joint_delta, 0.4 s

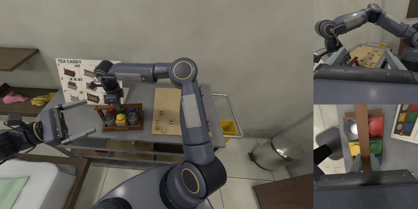R joints -2 56 48 74 126 -84 -16, 520 -5 158, 0 0 -100, 94 -33 0, 23. L joints -2 7 -17 121 68 83 38, 364 96 329, 11 -99 -7, -98 -9 -20, 110. Torso joints 521. Base. Camera 43 -29 690, 58 -25 -77, -39 -92 0

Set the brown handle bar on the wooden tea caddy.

R502506496506495510504477 B500500500
